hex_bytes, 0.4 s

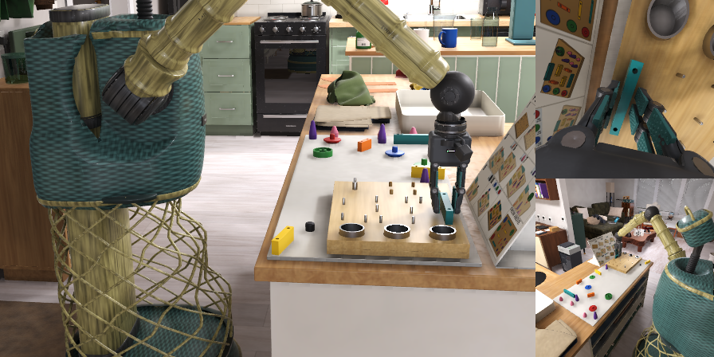R 365 491 1390, 0 100 0, -99 0 13, 28. Base. Camera 562, -1 30 95, 100 2 0

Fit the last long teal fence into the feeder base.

7FD7F1789800800800C5E800800800
